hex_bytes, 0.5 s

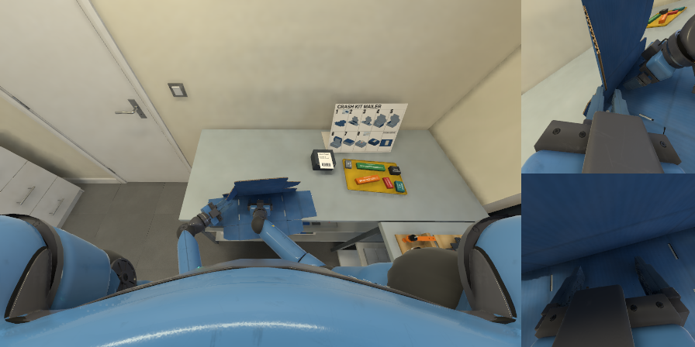R -3 882 374, 0 66 75, 100 0 0, 94. L -159 795 330, 66 26 70, 54 48 -69, 19. Base. Head 0 58. Camera 904, 0 85 53, 100 0 0

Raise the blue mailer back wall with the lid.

80080080080080080000088968A89C6FD6F8529CDB800800800800800
